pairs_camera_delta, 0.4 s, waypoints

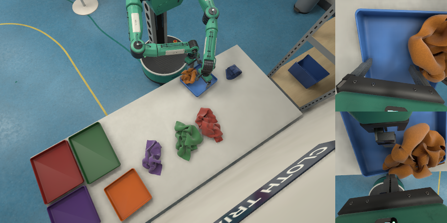R 190 -351 1416, 8 44 90, -78 59 -22, 2. L 268 -230 1384, 1 36 93, -53 -79 31, 108. Base. Camera 2015, -1 -35 -94

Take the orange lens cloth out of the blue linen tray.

R: position x=+1 y=-4 z=-12 rotation rx=-0.5 ry=+0.6 rz=-0.3 grip=-2 | L: position x=+4 y=+10 z=+17 rotation rx=-3.3 ry=+2.2 rz=-0.7 grip=+1 | base forward=+0 left=+0 turn_left=+0.0
